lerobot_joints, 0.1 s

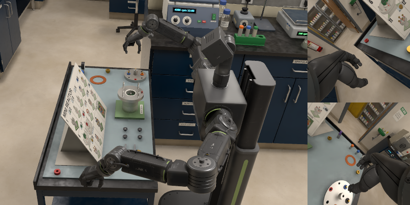R joints 120 100 -96 99 89 -78 -1, 412 -539 206, 0 -1 -100, 100 0 0, 54, tips 12 5 105, 20 72 105, 5 72 105, -8 34 55, -18 33 50. L joints 117 69 -124 101 87 -44 17, 551 336 94, -1 1 -100, -96 29 1, 37, tips 13 -14 105, 20 -64 105, 5 -64 105, -8 -34 55, -17 -33 50. Torso joints 617. Base. Camera 452 1284 1146, -8 -82 -57, -100 4 8
{"right_j1.pos": 120.4, "right_j2.pos": 100.1, "right_j3.pos": -95.5, "right_j4.pos": 99.4, "right_j5.pos": 88.9, "right_j6.pos": -78.1, "right_j7.pos": -1.1, "right_grip.pos": 67, "right_thumb_x.pos": 12.5, "right_thumb_y.pos": 5.5, "right_thumb_z.pos": 104.7, "right_index_x.pos": 19.8, "right_index_y.pos": 72.4, "right_index_z.pos": 105.1, "right_middle_x.pos": 5.2, "right_middle_y.pos": 72.5, "right_middle_z.pos": 105.1, "right_ring_x.pos": -8.3, "right_ring_y.pos": 34.0, "right_ring_z.pos": 55.3, "right_little_x.pos": -18.0, "right_little_y.pos": 33.0, "right_little_z.pos": 50.0, "left_j1.pos": 116.5, "left_j2.pos": 68.8, "left_j3.pos": -124.1, "left_j4.pos": 101.0, "left_j5.pos": 87.1, "left_j6.pos": -44.1, "left_j7.pos": 17.1, "left_grip.pos": 46, "left_thumb_x.pos": 13.0, "left_thumb_y.pos": -14.3, "left_thumb_z.pos": 104.7, "left_index_x.pos": 19.9, "left_index_y.pos": -63.6, "left_index_z.pos": 105.4, "left_middle_x.pos": 5.2, "left_middle_y.pos": -64.1, "left_middle_z.pos": 105.2, "left_ring_x.pos": -8.4, "left_ring_y.pos": -33.9, "left_ring_z.pos": 55.4, "left_little_x.pos": -17.4, "left_little_y.pos": -32.8, "left_little_z.pos": 50.2, "t1.pos": 616.7, "forward.pos": 0.0, "left.pos": 0.0, "turn_left.pos": 0.0}

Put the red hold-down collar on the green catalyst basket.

{"right_j1.pos": 120.4, "right_j2.pos": 100.1, "right_j3.pos": -95.6, "right_j4.pos": 99.4, "right_j5.pos": 89.0, "right_j6.pos": -78.1, "right_j7.pos": -1.2, "right_grip.pos": 67, "right_thumb_x.pos": 12.7, "right_thumb_y.pos": 5.2, "right_thumb_z.pos": 104.7, "right_index_x.pos": 19.9, "right_index_y.pos": 72.9, "right_index_z.pos": 106.0, "right_middle_x.pos": 5.1, "right_middle_y.pos": 73.1, "right_middle_z.pos": 105.1, "right_ring_x.pos": -8.3, "right_ring_y.pos": 34.0, "right_ring_z.pos": 55.3, "right_little_x.pos": -17.9, "right_little_y.pos": 33.1, "right_little_z.pos": 50.0, "left_j1.pos": 109.3, "left_j2.pos": 56.3, "left_j3.pos": -120.6, "left_j4.pos": 89.5, "left_j5.pos": 94.8, "left_j6.pos": -39.3, "left_j7.pos": 9.9, "left_grip.pos": 45, "left_thumb_x.pos": 13.0, "left_thumb_y.pos": -14.6, "left_thumb_z.pos": 104.7, "left_index_x.pos": 19.9, "left_index_y.pos": -63.2, "left_index_z.pos": 105.4, "left_middle_x.pos": 5.3, "left_middle_y.pos": -64.8, "left_middle_z.pos": 105.2, "left_ring_x.pos": -8.5, "left_ring_y.pos": -33.9, "left_ring_z.pos": 54.9, "left_little_x.pos": -17.9, "left_little_y.pos": -32.9, "left_little_z.pos": 50.4, "t1.pos": 616.7, "forward.pos": 0.1, "left.pos": -0.1, "turn_left.pos": 0.0}
